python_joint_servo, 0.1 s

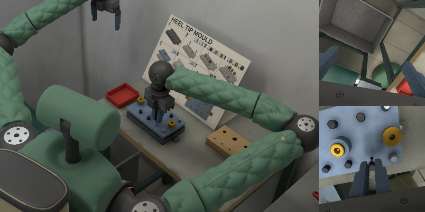R joints 106 32 -88 128 -73 90 -70, 523 8 86, -1 0 -100, -24 -97 0, 12. L joints 93 57 -67 90 92 -115 35, 797 453 190, 0 0 -100, 0 -100 0, 110. Torso joints 456. Camera -594 -631 1283, 65 37 -66, 54 -84 6
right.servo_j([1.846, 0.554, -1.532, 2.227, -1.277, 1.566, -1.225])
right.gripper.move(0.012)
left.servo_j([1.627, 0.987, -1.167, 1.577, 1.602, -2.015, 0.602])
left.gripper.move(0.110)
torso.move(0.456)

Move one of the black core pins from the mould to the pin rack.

right.servo_j([1.852, 0.554, -1.526, 2.222, -1.268, 1.572, -1.228])
right.gripper.move(0.000)
left.servo_j([1.626, 0.987, -1.167, 1.577, 1.602, -2.014, 0.602])
